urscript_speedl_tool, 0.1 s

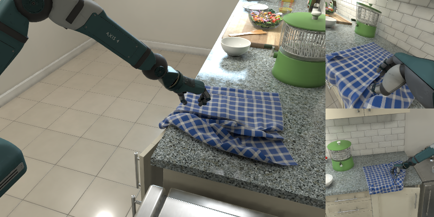R 106 544 877, 7 92 39, 100 -8 1, 36, tips 15 22 124, 21 73 125, 4 73 125. Camera 1523, 0 55 84, 100 -1 0

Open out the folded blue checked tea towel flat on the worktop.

speedl(in_tool([-0.013, -0.001, 0.052, -0.13, 0.20, 0.16]), a=5)
rq_move(168)
set_thumb([0.000, -0.030, 0.000])
set_index([0.000, 0.000, 0.000])
set_middle([0.000, 0.000, 0.000])
